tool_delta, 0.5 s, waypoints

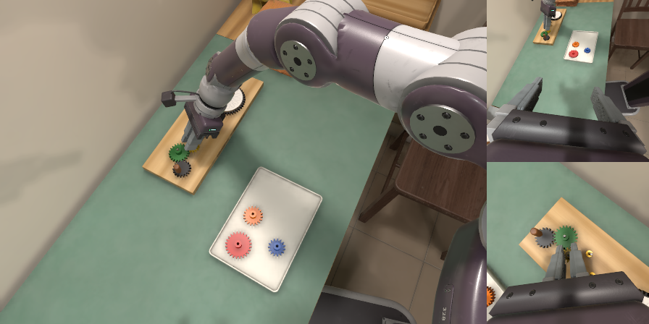R -161 669 375, -47 86 -20, -39 0 92, 14. L -116 454 -155, 9 68 73, 89 27 -36, 94. Base. Camera 1542, -4 90 43, 100 5 0

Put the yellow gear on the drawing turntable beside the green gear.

R496499507500500500486 L499499500 B500500500
